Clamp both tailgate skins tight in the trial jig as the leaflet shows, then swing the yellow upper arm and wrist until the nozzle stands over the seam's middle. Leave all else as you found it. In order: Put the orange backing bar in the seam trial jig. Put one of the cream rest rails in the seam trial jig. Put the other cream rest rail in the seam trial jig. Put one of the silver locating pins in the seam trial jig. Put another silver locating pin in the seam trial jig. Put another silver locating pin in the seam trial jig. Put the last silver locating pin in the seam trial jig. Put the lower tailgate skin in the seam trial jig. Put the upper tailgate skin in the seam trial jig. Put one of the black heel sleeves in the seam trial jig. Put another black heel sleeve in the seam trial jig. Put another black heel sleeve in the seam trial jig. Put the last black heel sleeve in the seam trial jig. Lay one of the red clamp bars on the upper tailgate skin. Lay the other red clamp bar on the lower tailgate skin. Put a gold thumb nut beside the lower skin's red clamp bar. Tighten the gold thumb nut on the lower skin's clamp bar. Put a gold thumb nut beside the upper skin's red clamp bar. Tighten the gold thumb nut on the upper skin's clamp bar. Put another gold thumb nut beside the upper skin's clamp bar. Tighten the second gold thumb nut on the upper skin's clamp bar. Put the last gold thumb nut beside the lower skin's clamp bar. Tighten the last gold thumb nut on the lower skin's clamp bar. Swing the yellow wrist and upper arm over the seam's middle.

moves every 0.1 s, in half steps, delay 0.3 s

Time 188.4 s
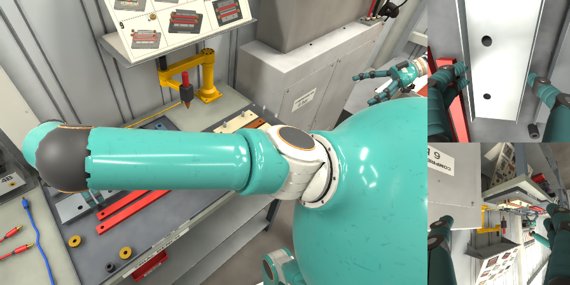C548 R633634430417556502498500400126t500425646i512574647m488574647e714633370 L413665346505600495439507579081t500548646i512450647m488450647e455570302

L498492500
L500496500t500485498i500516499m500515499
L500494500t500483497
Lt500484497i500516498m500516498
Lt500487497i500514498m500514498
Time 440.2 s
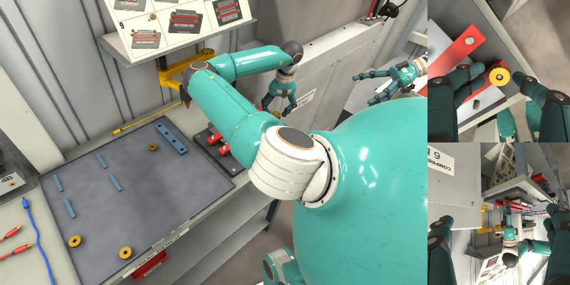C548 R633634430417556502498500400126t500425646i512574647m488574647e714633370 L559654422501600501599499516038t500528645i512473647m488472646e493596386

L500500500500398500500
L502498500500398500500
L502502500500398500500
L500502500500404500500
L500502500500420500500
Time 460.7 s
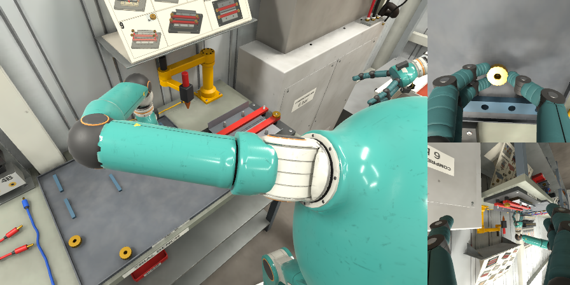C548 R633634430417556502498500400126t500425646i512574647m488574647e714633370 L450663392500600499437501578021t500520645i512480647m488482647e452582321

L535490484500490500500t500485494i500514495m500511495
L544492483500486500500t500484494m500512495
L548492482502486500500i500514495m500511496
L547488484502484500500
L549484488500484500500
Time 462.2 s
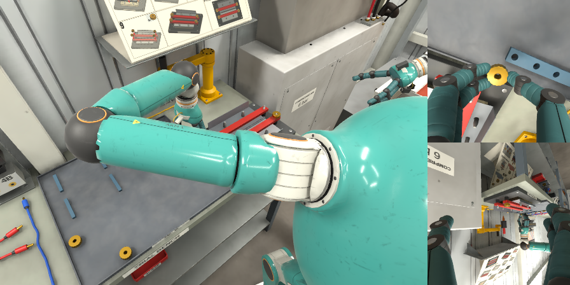C548 R633634430417556502498500400126t500425646i512574647m488574647e714633370 L486651389500600500413500549020t500519645i512481647m488483646e453579324

L549498535500474500500
L550498539500472500500
L553496536500474500500
L555494534500474500500
L553498534500472500500
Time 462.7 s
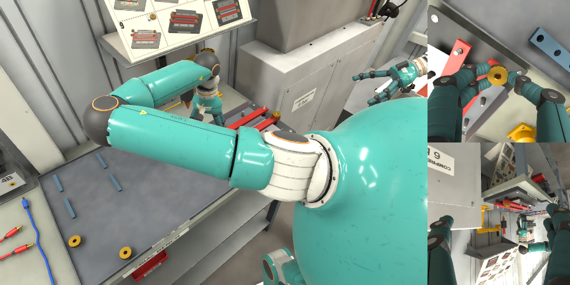C548 R633634430417556502498500400126t500425646i512574647m488574647e714633370 L501648398500600500403500526020t500519645i512481647m488483646e455584339

L555502534500472500500
L555502536500474500500
L552500538502476500500
L552500539502478498500
L554498540500480498500e539504554
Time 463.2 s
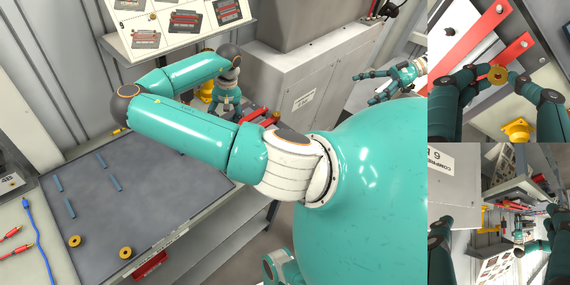C548 R633634430417556502498500400126t500425646i512574647m488574647e714633370 L515648407500600500400500503020t500519645i512481647m488483646e463589356

L552500541500482500500e544502552
L552500541500484500500e546504551
L556500540500484500500
L558500539502484500500
L552498538502486500500
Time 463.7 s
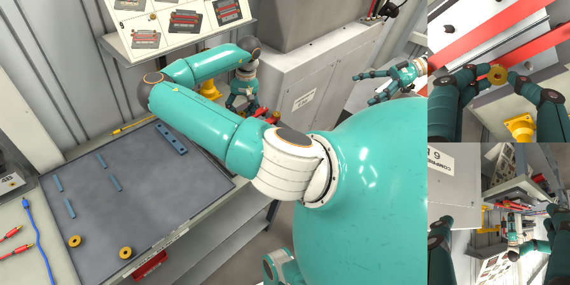C548 R633634430417556502498500400126t500425646i512574647m488574647e714633370 L529648418500600500401500484020t500519645i512481647m488483646e474591370

L544500536500488500500
L537502531500492500500
L528502523502496498500
L521502518
L516502515
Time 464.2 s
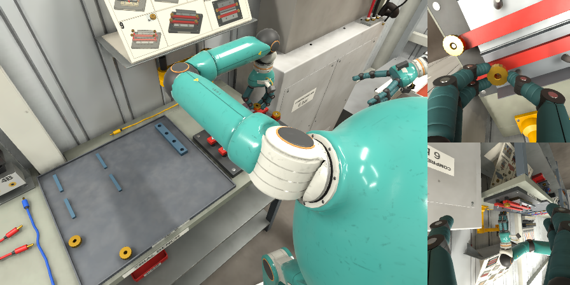C548 R633634430417556502498500400126t500425646i512574647m488574647e714633370 L543648428499600499404499471020t500519645i512481647m488483646e486593382

L514502513500500500500
L512502510
L511502508
L507500507
L505500505
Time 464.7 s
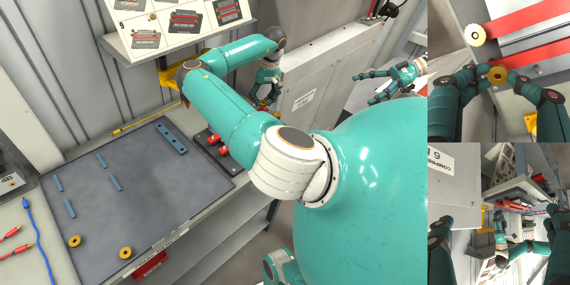C548 R633634430417556502498500400126t500425646i512574647m488574647e714633370 L548649433500600500405500469020t500519645i512481647m488483646e491593385

L506502503
L504504501
L502502500
hold
hold
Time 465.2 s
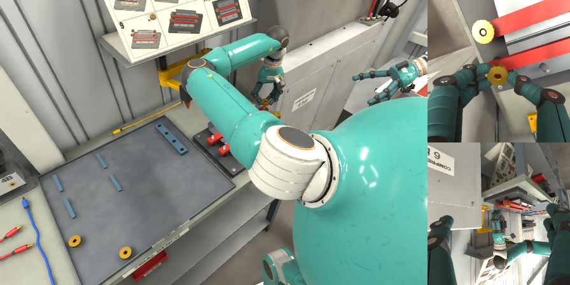C548 R633634430417556502498500400126t500425646i512574647m488574647e714633370 L550649434500600500405500469020t500519645i512481647m488483646e493594386

L500500500
L500502502
hold
L498504502
hold
L498504502
hold
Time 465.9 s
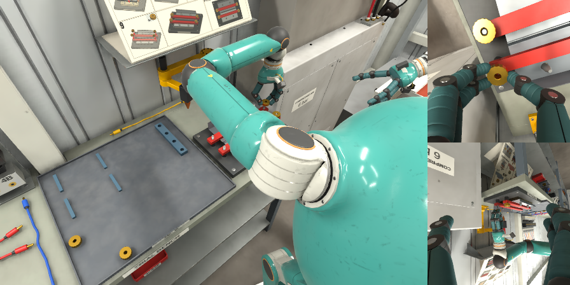C548 R633634430417556502498500400126t500425646i512574647m488574647e714633370 L550650435500600500405500469020t500519645i512481647m488483646e493594386

hold
hold
L500500498
L500502498
L500504500i500515494
hold
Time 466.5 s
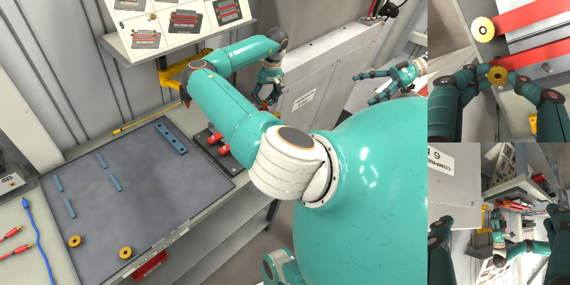C548 R633634430417556502498500400126t500425646i512574647m488574647e714633370 L549651435500600500405500469020t500519645i512481647m488483646e493594386

L500504500
hold
L500504500
hold
L498504500
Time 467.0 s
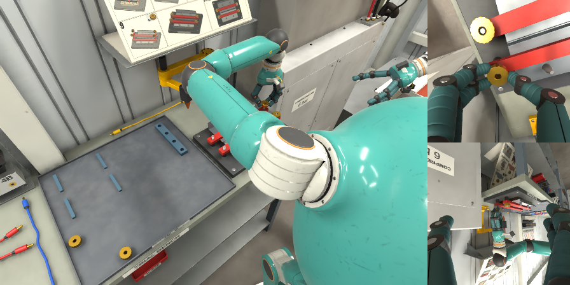C548 R633634430417556502498500400126t500425646i512574647m488574647e714633370 L549652435500600500405500469020t500519645i512481646m488483646e493595386

L498504500
L500504500
L500504500
L500504500
L498504500
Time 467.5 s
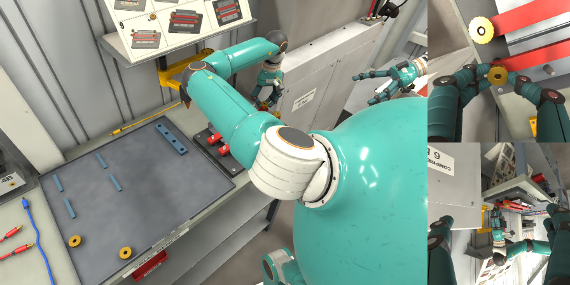C548 R633634430417556502498500400126t500425646i512574647m488574647e714633370 L549653435500600500405500469020t500519645i512481646m488483646e493595385

hold
hold
L500500500500516502500
L500500502500536502500
L498500502500556500500
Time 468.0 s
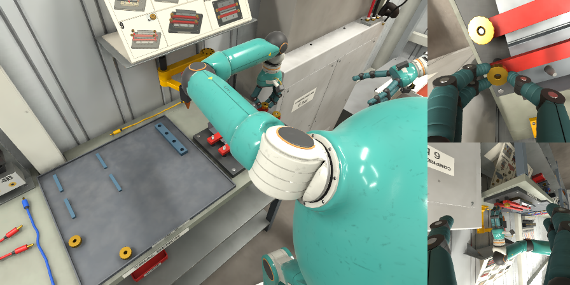C548 R633634430417556502498500400126t500425646i512574647m488574647e714633370 L549653435500600500405500470020t500519645i512481646m488483646e493596385

L498500502500570500500
L500500502500576500500
L500502502500578500500
L500502502500580500500
L500500500500580502500
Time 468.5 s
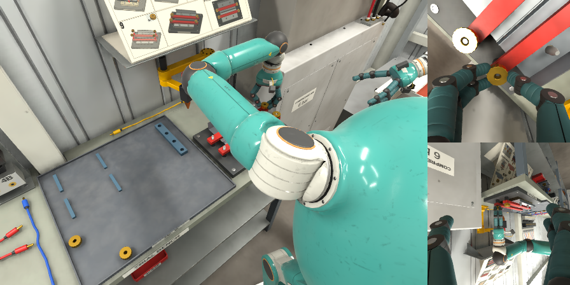C548 R633634430417556502498500400126t500425646i512574647m488574647e714633370 L550653435500600500402500522020t500519645i512481646m488483646e493595386

L500500500502578502500
L502502502500580500500
L500502502500578500500
L500502502500578500500
L500502502502580500500
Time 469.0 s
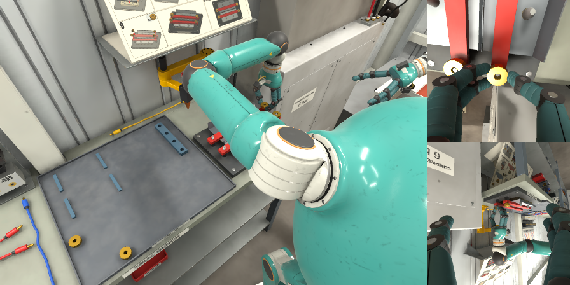C548 R633634430417556502498500400126t500425646i512574647m488574647e714633370 L550654435500600500443500582020t500519645i512481646m488483646e494594386

L502502502502580500500
L502500502500578500500
L502500502500578500500
L502502502500578500500
L502502502502580500500
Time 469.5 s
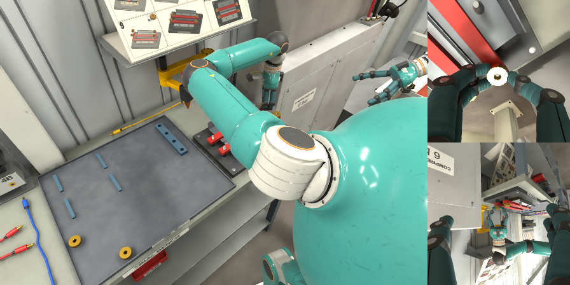C548 R633634430417556502498500400126t500425646i512574647m488574647e714633370 L550653435500600500515500599020t500519645i512481646m488483646e494594386

L500502502502580498500
L500500502500580498500
L500500502500578500500
L502500500500578500500
L500500500500580500500
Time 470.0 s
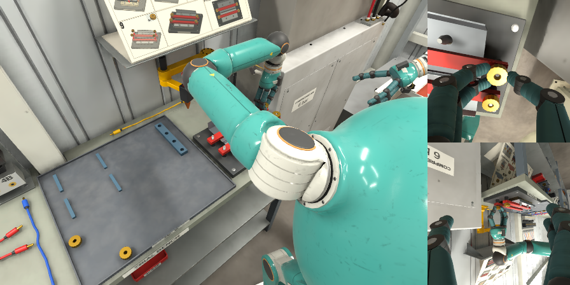C548 R633634430417556502498500400126t500425646i512574647m488574647e714633370 L550654434500600500578500563020t500519645i512481646m488483646e494593386

L500500502500580498500
L500500500500578498500
L500500500500578498500
L500500500500580500500
L500500500500580500500
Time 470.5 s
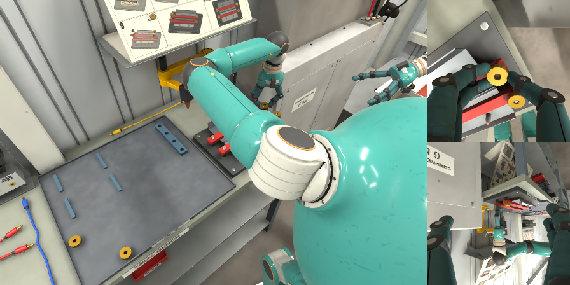C548 R633634430417556502498500400126t500425646i512574647m488574647e714633370 L550654434500600499600500494020t500519645i512481646m488483646e493593386

L500502500500578500500
L498502500500578498500
L500502500500580498500
L500502500500578500500
L500502500500578500500
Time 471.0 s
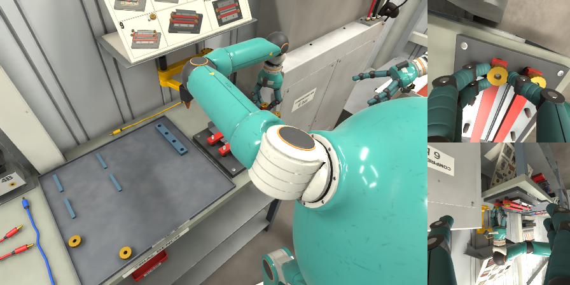C548 R633634430417556502498500400126t500425646i512574647m488574647e714633370 L550654434500600500569500428020t500519645i512481646m488483646e493592386

L500502500500578500500
L500502500500578500500
L500502500500580500500e502492500
L500502500500580500500e502492502
L502502500500576500500
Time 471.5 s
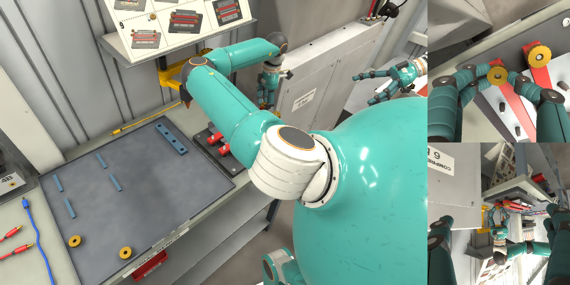C548 R633634430417556502498500400126t500425646i512574647m488574647e714633370 L549654434500600500502500400020t500519645i512481646m488483646e493592386

L500502500498562500500
L500502500498544500500
L500504498500524500500
hold
hold
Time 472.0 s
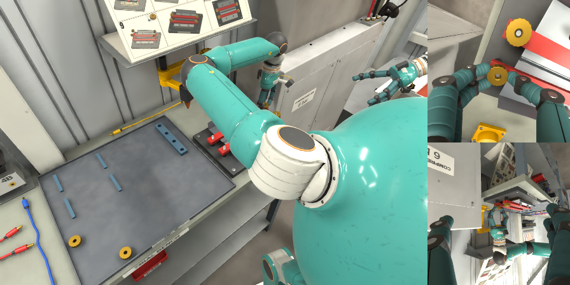C548 R633634430417556502498500400126t500425646i512574647m488574647e714633370 L549654434500600500444500417020t500519645i512481646m488483646e493591386

Lt500488496i500511497m500509497
Lt500496499i500504499m500503499
Lt500501500i500499500m500499500
Lt500502500i500498500m500498500
Lt500503500i500497500m500497500
Lt500504500i500496500m500496500
Lt500506500i500494500m500493500
Li500496500m500493500
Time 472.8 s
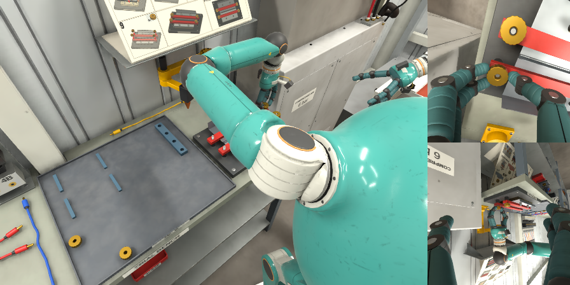C548 R633634430417556502498500400126t500425646i512574647m488574647e714633370 L549654434500600500441500419025t500522645i512478646m488480646e493591386

Lt500503500i500498500m500496500
hold
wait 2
L500498500500480500500
L500498502500454500500
L502498502500430500500
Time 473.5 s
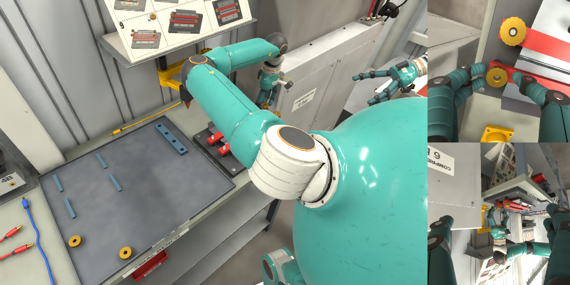C548 R633634430417556502498500400126t500425646i512574647m488574647e714633370 L549654434500600500441500419037t500527646i512474647m488473646e493591386

L502500502500412500500
L500500500500402500500
L500500500500402500500
L500498502500400500500
L502498502500398500500
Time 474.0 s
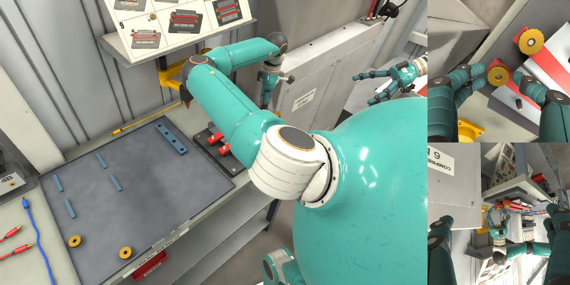C548 R633634430417556502498500400126t500425646i512574647m488574647e714633370 L549654434500600500495500400037t500527646i512474647m488473646e493592386

L502498500500400500500
L502498500500400500500
L500498500500402500500
L500498500500400500500
L502498500500400500500e502494500
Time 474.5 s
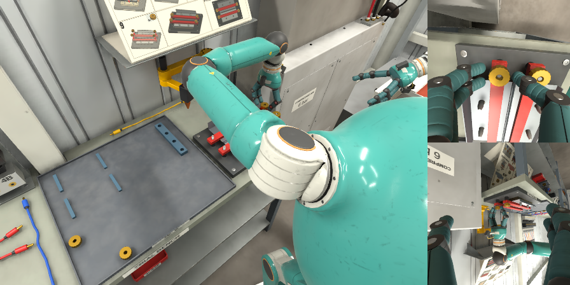C548 R633634430417556502498500400126t500425646i512574647m488574647e714633370 L550653434500600500584500445037t500527646i512474647m488473646e493592386

L502500500500400500500
L502500502500400500500
L500500500500400500500
L500498500500400500500
L500500500500400500500
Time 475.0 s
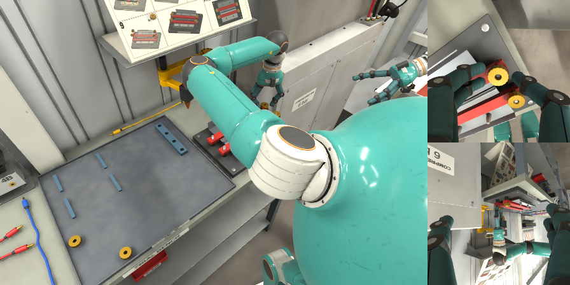C548 R633634430417556502498500400126t500425646i512574647m488574647e714633370 L550653434500600500593500536037t500527646i512474647m488473646e493592386

L500500500500402500500
L500500498500400500500
L500502498500400500500
L500502500500400500500
L502500500498400500500
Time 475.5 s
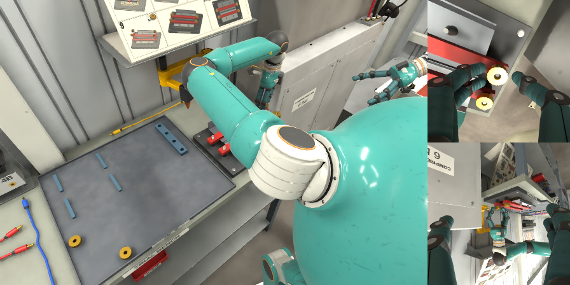C548 R633634430417556502498500400126t500425646i512574647m488574647e714633370 L550653435500600500535499594037t500527646i512474647m488473646e493593386

L502500500500400500500
L500500500500400500500
L498500500500400500500
L498500502500400500500
L500500502500402500500e500496502
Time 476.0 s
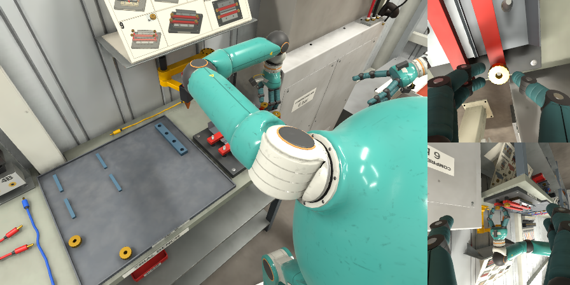C548 R633634430417556502498500400126t500425646i512574647m488574647e714633370 L551653435500600500437500578037t500527646i512474647m488473646e493594386

L500500500500402500500
L498500500500404500500
L498500500500422500500
L500502500500442500500
L502500500500468500500
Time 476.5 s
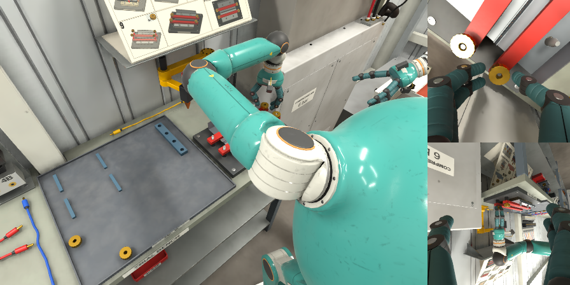C548 R633634430417556502498500400126t500425646i512574647m488574647e714633370 L550653435500600500400500505037t500527646i512474647m488473646e493594386

L500500500
hold
hold
L500502498t500495500i500505500m500504500
hold
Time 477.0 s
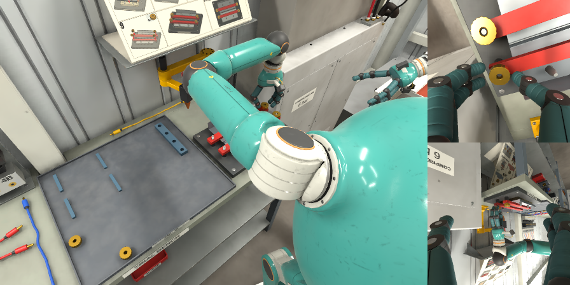C548 R633634430417556502498500400126t500425646i512574647m488574647e714633370 L550653435500600500405500469037t500527646i512474647m488473646e493595386

Lt500495500i500505500
L500502500t500495500i500505500m500504500
Lt500500499i500505500m500504500
L500500500t500501499i500505500
Lt500501500i500505500m500504501
Li500501500m500504500
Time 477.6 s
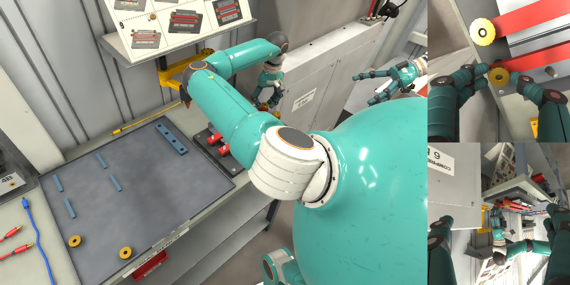C548 R633634430417556502498500400126t500425646i512574647m488574647e714633370 L550654435500600500405500470026t500523646i512480647m488478646e493595386

L500500500500504500500t500501500m500504500
L498500500500520500500i500499500m500505500
L498500500500542500500t500496499i500504499m500503499
L498500500500570500500t500490497i500508497m500506497
L500502498500590500500t500486496i500512496m500509496
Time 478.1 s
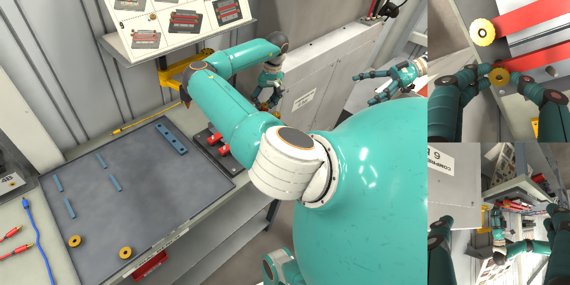C548 R633634430417556502498500400126t500425646i512574647m488574647e714633370 L550654435500600500403500476025t500525645i512482647m488483647e493595386

L500500498500598500500t500486495i500513495m500511496
L500500498500600500500t500485495i500514495m500511496
L498500498500600500500
L498500498500602502500
L498500500500602502500
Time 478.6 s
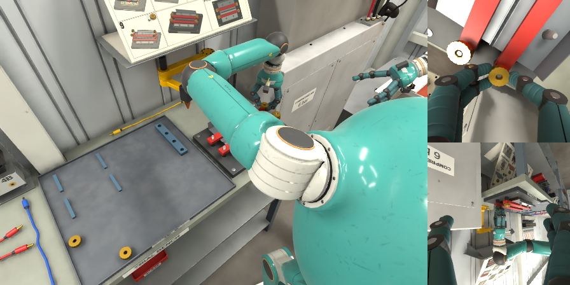C548 R633634430417556502498500400126t500425646i512574647m488574647e714633370 L550654435500600500415500553021t500522645i512483646m488484646e493595386

L498498500500600500500
L498498500500600500500
L498498500500600500500
L500498500500602500500
L500498500500602500500
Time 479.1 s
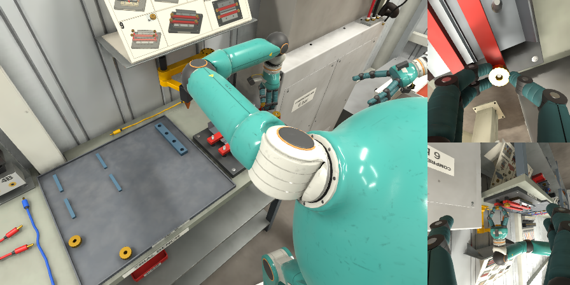C548 R633634430417556502498500400126t500425646i512574647m488574647e714633370 L550654434500600500494500600021t500522645i512483646m488484646e493594386

L500498500500602500500
L500500500500602500500t500490497i500509497m500507498
L500500500500602500500
L500500500500600500500
L500500500500600500500i500510497
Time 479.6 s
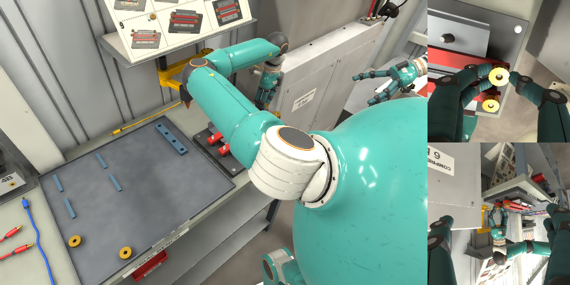C548 R633634430417556502498500400126t500425646i512574647m488574647e714633370 L550654434500600500578500562021t500522645i512483646m488484646e493593386

L502500502500602500500
L502500502500600500500
L502500500500600500500t500489496m500508497
L502500500500600500500t500488496i500512496m500509497e500492500
L502500500500600500500t500486495i500513495m500511496e500492500
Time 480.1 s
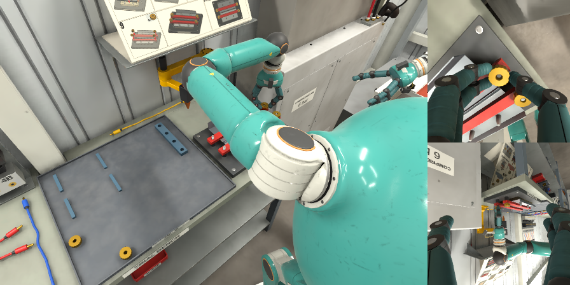C548 R633634430417556502498500400126t500425646i512574647m488574647e714633370 L550654434500600500596500473021t500522645i512483647m488484646e493593386

L502500500500600500500i500514495e500496500
L500500498498602500500e500498500
L500500498498600500500e500498500
L500500498500602500500e498498498
L500500498500600500500e498498500
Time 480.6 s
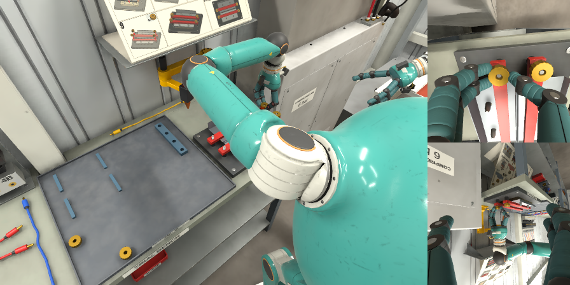C548 R633634430417556502498500400126t500425646i512574647m488574647e714633370 L549654434500600500534500406021t500521645i512483647m488484646e493591386

L502502498498598500500e500498500
L500500498498580500500
L500500498500558500500
L501500496500530500500
hold
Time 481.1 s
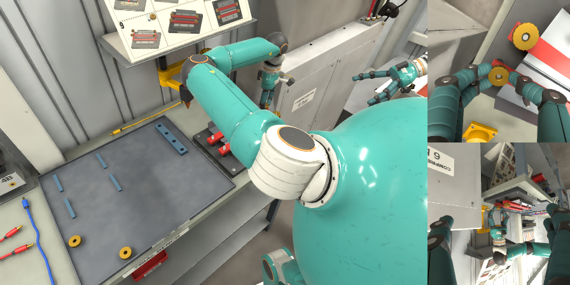C548 R633634430417556502498500400126t500425646i512574647m488574647e714633370 L549654435500600500449500414021t500521645i512483647m488484646e493591386

L500500498498502500500
hold
hold
Lt500489496i500511496m500508497
Lt500496499i500504499m500503499
